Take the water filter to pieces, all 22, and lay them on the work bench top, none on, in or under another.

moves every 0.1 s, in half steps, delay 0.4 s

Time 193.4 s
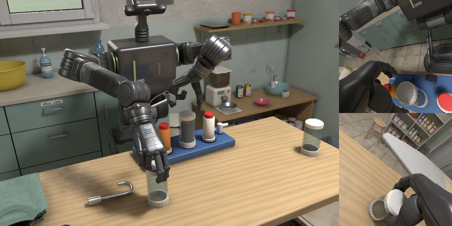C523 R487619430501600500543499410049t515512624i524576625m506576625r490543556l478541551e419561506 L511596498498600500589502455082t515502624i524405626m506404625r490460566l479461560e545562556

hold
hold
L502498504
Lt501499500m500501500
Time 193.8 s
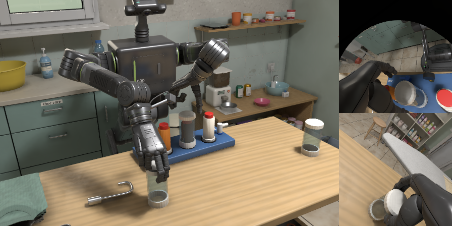C523 R487619430501600500543500410049t516512624i524576625m507576625r490543556l478541551e419561506 L511598498498600500586502449085t514503624i524403626m506404625r490460566l479461560e542563555

R500500504 L502508504500496500500t501497501m500502500r500500499l500500499
R500502504 L500518504500492500500t500499500m500501500r500499500e518504504
L500524504500488500500t500498500m500501500r500500499
L500524504500488500500t500493500i500503500m500503500r500500499l500500499
R502502504 L500522504498488501500t500500499i500502500m500501500r500501500l500500501
L500524504498488501500t500496500i500502500m500503500r500500499l501500500
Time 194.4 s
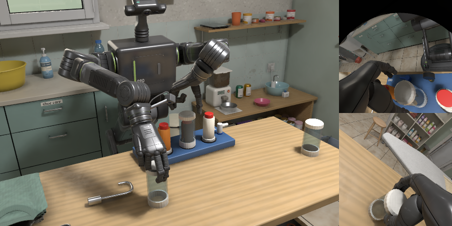C523 R487619430501600500543499410049t516512624i524576625m507576625r490543556l478541551e419561506 L511599498498600500587502451083t515502625i524403626m506405625r490460566l479461560e543563555

L502522504498490501500t500503500m500499500r500500501l500500501
L501520502500490500500t500502500
L501512502
L500504504
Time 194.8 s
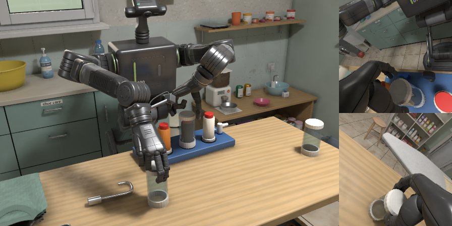C523 R487619430501600500543499410049t516512624i524576625m507576625r490543556l478541551e418562506 L510604498498600500591502458077t515498625i524406626m506407625r490460565l479461559e548565557

hold
hold
hold
Rt501536491i498483497
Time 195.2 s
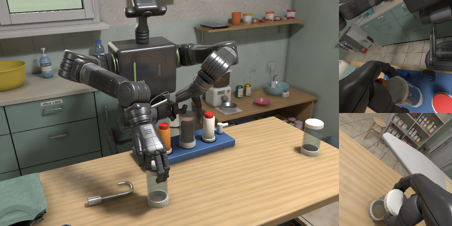C523 R487619430501600500543500410049t516512624i524576625m507576625r490543556l478541551e418562506 L510608498498600500593502463079t515500624i524406626m506406625r490460566l479461560e552567558

hold
L504498503
L506498503
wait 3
R500504504t501526495i498488498m500486496 Lt500497500i500502500m500503500
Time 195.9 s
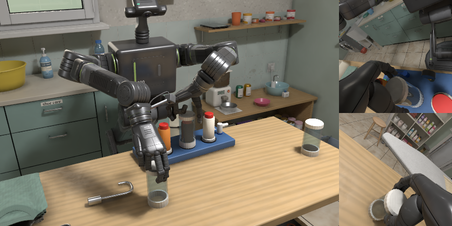C523 R487619430501600500543499410049t516512624i524576626m507576625r490543556l478541551e419562506 L511608499498600500593502463080t515501624i524406626m506406625r490460566l479461560e552567558

Rt500508499i499496499m500496499 Lt500495500i500503500m500505500
Rt500499500i500501500m500501500 Li500503500m500505500
Rt500499500i500501500m500501500 Lt500495500i500503500m500505500
Rt500498500i500502500m500502500 Lt500495500i500503500m500505500
Rt500498500i500502500m500502500 Li500503500m500505500
Rt500496500i500506500m500506500r500499502l500499501 Lt500496500i500503500m500505500
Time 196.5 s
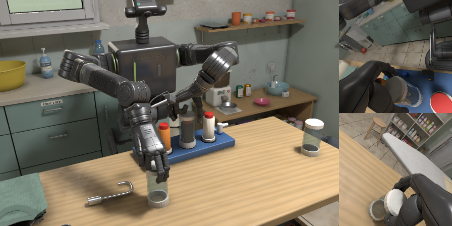C523 R487619430501600500543499410051t516511624i524577625m507577625r490543556l478541551e418562506 L511608499498600500593502463074t515497624i524408626m506409625r490460566l479461560e552567558

Rt500493500i500511500m500511500r500498503l500499504 Lt500496500i500503500m500505500
Rt500490500i500514500m500514500r500498507l501498506 Lt500496500i500504500m500505500
Rt499493500r500499504 Lt500496500m500505500
Rl500500502 Lt500496500i500504500m500505500
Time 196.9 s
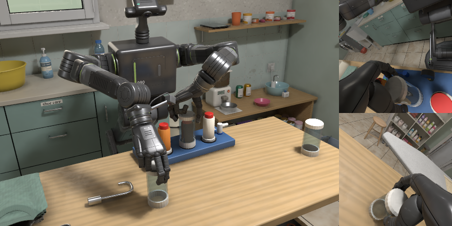C523 R487620430501600500543500410056t516508624i524580626m506580625r490543556l478541551e418562506 L511608499498600500593502463064t515492624i524412626m506415625r490460566l479461560e553567558

Rr500500502l500500502 Lt500501500i500504500m500501500
Li500504500
Rl501499503 Li500504500
Rr500500502l500500502 Li500505500
